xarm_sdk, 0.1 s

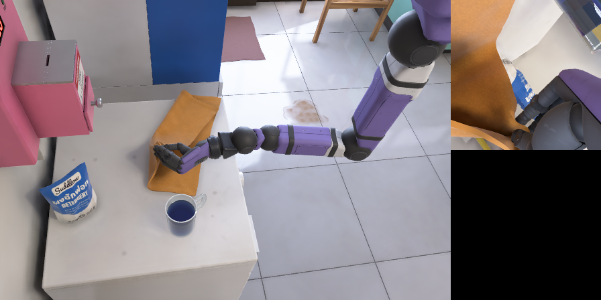R 548 -30 126, 88 -47 6, 46 84 -27, 0, tips 16 40 121, 22 55 121, 3 50 124, -13 48 120, -27 49 106. Base. Camera 533 587 1009, -15 -56 -81, -99 14 9
arm.set_servo_cartesian([548.4, -29.9, 125.7, -78.0, 73.7, -106.4])
arm.set_gripper_position(0)
arm.move_thumb(16.1, 39.9, 121.2)
arm.move_index(21.7, 55.1, 121.2)
arm.move_middle(3.0, 49.6, 123.8)
arm.move_ring(-12.7, 47.6, 119.7)
arm.move_little(-26.7, 49.0, 105.8)
base.move(0.0, 0.0, 0.0)

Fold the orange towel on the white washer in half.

arm.set_servo_cartesian([571.2, -37.0, 116.3, -77.1, 74.1, -105.9])
arm.move_thumb(21.8, 77.6, 96.5)
arm.move_index(19.0, 29.0, 108.6)
arm.move_middle(5.8, 35.0, 115.6)
arm.move_ring(-12.7, 48.4, 119.7)
arm.move_little(-26.6, 48.8, 106.3)
base.move(0.0, -0.3, 0.0)
